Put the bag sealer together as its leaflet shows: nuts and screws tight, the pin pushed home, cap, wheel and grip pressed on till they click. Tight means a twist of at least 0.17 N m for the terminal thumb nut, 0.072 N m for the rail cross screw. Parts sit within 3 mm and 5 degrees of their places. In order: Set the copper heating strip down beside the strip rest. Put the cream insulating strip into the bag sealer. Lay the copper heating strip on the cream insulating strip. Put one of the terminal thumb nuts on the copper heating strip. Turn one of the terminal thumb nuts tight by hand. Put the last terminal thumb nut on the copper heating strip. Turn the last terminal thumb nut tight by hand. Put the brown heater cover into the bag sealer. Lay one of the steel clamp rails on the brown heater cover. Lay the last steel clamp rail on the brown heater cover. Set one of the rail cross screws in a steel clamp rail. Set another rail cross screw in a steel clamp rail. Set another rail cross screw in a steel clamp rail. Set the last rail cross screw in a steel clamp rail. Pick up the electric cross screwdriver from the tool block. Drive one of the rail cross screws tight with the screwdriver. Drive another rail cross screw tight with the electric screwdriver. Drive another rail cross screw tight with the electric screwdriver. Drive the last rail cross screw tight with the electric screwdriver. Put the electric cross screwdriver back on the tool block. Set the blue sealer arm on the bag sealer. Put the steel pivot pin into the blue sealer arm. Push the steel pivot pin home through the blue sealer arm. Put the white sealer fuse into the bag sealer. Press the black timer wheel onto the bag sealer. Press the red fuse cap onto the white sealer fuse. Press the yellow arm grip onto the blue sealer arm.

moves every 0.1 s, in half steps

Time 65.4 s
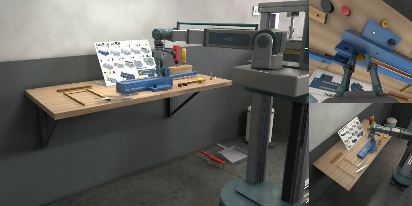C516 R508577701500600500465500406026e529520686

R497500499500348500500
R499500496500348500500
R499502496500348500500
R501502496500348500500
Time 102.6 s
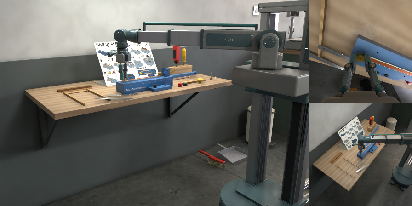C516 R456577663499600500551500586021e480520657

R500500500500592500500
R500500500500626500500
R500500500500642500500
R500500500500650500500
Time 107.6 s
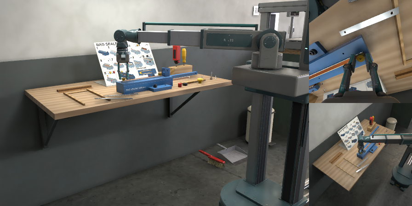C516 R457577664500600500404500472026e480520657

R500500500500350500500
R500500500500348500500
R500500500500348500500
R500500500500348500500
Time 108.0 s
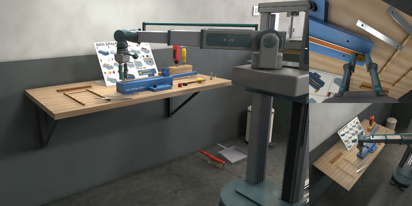C516 R457577665500600500456500410026e480520657

R500500500500348500500
R500500500500348500500
R500500500500348500500
R500500500500348500500
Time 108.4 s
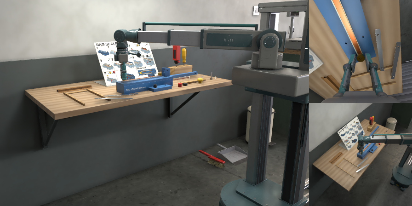C516 R456577665500600500537500407026e480520657

R500500500500348500500
R500500500500348500500
R500500500500350500500
R500500500500350500500
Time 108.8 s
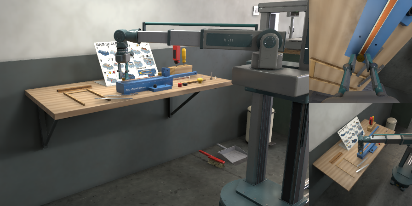C516 R456577664500600500590500456026e480520656

R500500500500348500500
R500500500500348500500
R500500500500348500500
R500500500500348500500
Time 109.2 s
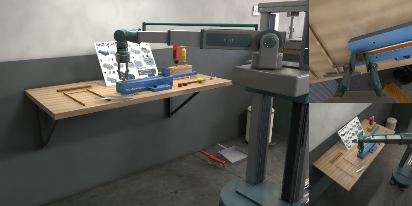C516 R456577663500600500589500546026e480520656

R500500500500374500500
R500500500500418500500
hold
hold
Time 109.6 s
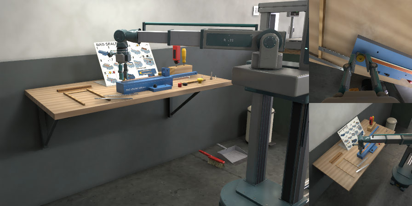C516 R456577663500600500551500586026e480520656

hold
hold
R500500500500500500484
hold
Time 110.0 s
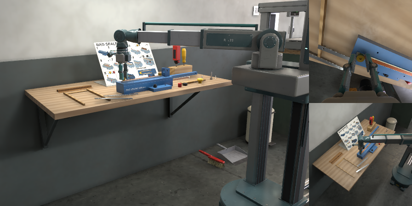C516 R456577663500600500550500587026e480520656

hold
hold
hold
hold
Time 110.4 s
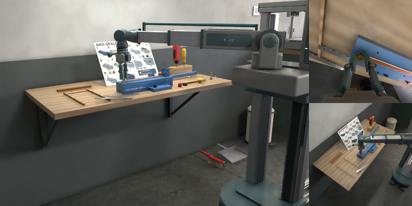C516 R456577663500600500550500587022e480520656

R500500500500508500500
R500500500500546500500
R500500500500590500500
R500500500500626500500
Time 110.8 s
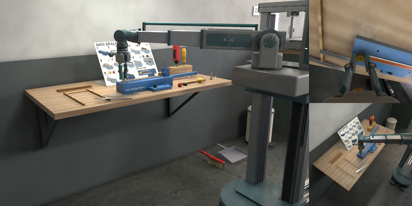C516 R456577663500600500566500575022e480520656

R500500500500644500500
R500500500500650500500
R500500500500650500500
R500500500500650500500
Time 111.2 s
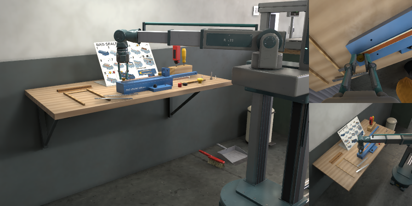C516 R456577664500600500600500505022e480520657

R500500500500652500500
R500500500500652500500
R500500500500652500500
R500500500500652500500
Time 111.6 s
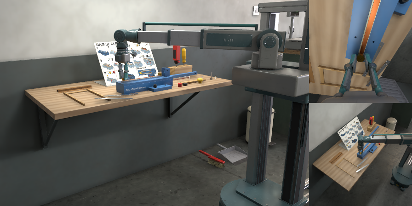C516 R456577664500600500571500430022e480520657

R498500501500652500500
R498500501500652500500
R500500500500652500500
R500500500500652500500
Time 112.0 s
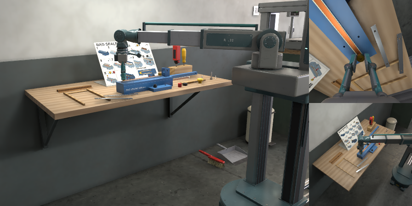C516 R456577665500600500495500400022e480520657

R500500500500652500500
R501500502500652500500
R501500502500652500500
R501500502500652500500
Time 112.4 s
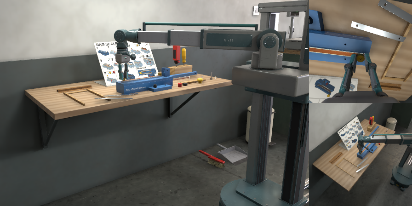C516 R457577664500600500423500436022e480520657

R500500500500652500500
R500500500500652500500
R500500500500652500500
R500500500500652500500
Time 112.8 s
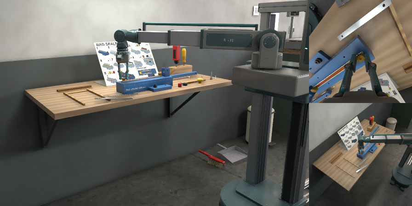C516 R457577664500600500401500515022e480520657

R500500500500652500500
R500500500500652500500
R501500502500652500500
R501500502500652500500
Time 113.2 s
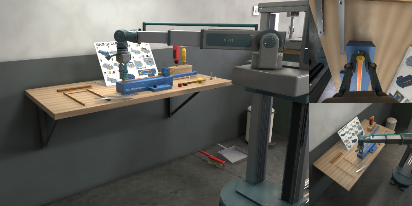C516 R457577663500600500445500583022e480520656

R500500500500644500500
R500500500500604500500
R500500500500560500500
hold
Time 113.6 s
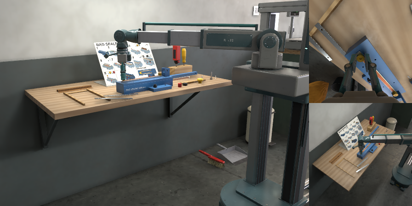C516 R456577663500600500505500600022e480520656

hold
hold
hold
hold
R500500500500500500515
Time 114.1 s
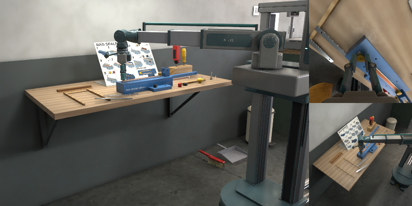C516 R456577663500600500509500600022e480520656

R500500500500500500504
hold
hold
R500500500500476500500
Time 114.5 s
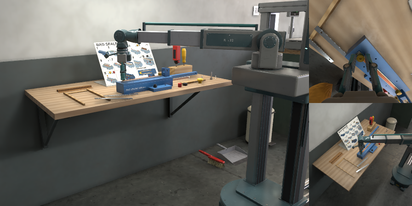C516 R456577663500600500509500600026e480520656

R502500499500430500500
R502500499500388500500
R500500500500364500500
R500500500499354498500
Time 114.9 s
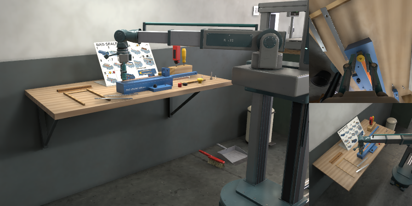C516 R457577663500600500462500592026e481520656

R500500500499350498500
R500500500500348500500
R500500500500348500500
R500500500500348500500
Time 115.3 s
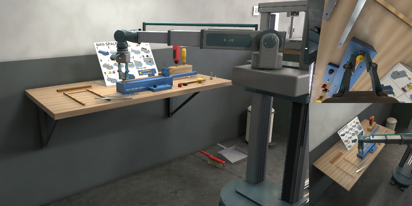C516 R457577664500600500406500534026e480520656

R500500500500348500500
R500500500500348500500
R500500500500348500500
R500500500500348500500
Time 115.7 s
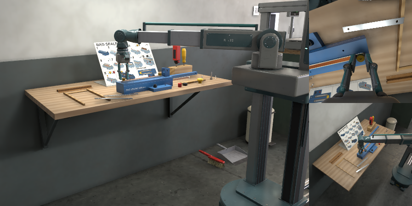C516 R457577664500600500412500453026e481520656

R500500500500348500500
R500500500500350500500
R500500500500350500500
R500500500500348500500
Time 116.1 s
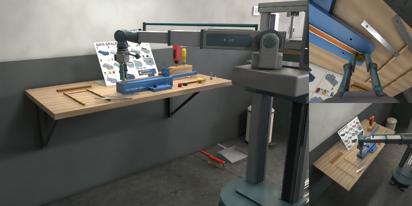C516 R457577665500600500475500403026e481520657

R500500500500348500500
R500500500502348499500
R499500503502348499500
R499500503500348500500
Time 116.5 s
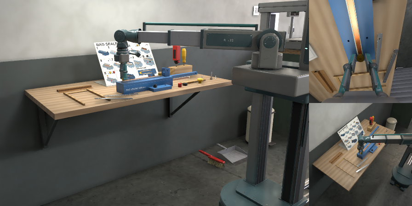C516 R456577664500600501556501417026e481520656

R499500503500348500500
R500500500500348500500
R500500500500348500500
R499500498500348500500
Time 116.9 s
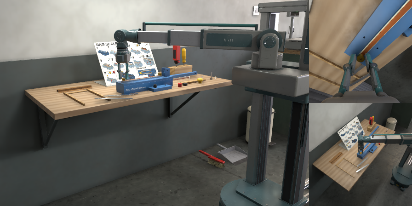C516 R456577664500600500599500486026e480520657

R500500500500348500500
R500500500500348500500
R500500500500348500500
R500500500500374500500
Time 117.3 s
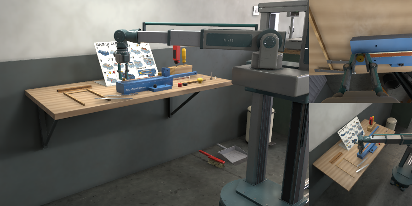C516 R456577663500600500577500564026e480520657

R500500500500418500500
hold
hold
hold
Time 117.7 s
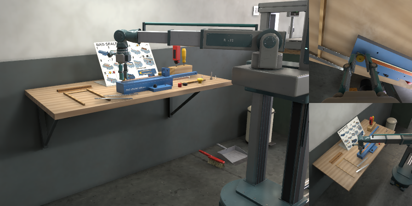C516 R456577663500600500550500587026e480520657

hold
R500500500500500500484
hold
hold
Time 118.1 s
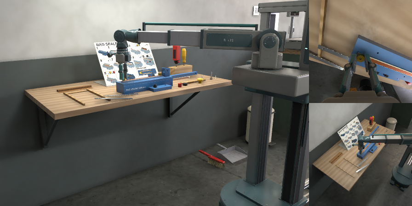C516 R456577663500600500549500587021e480520657

hold
hold
hold
R500500500500508500500
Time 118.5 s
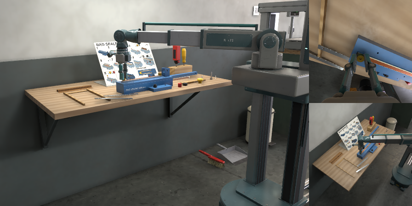C516 R456577663500600500549500587020e480520657

R500500500500546500500
R500500500500592500500
R500500500500626500500
R500500500500644500500
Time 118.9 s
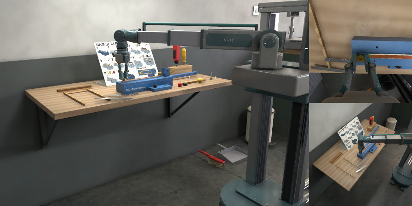C516 R456577663500600500584500554020e480520657

R500500500500650500500
R500502500500652500500
R500500500500652500500
R500500500500650500500
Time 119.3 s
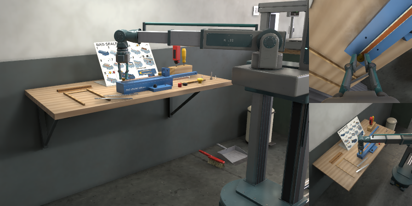C516 R456577664500600500597500474020e480520657

R500500500500650500500
R500500500500652500500
R500500500500652500500
R500500500500652500500
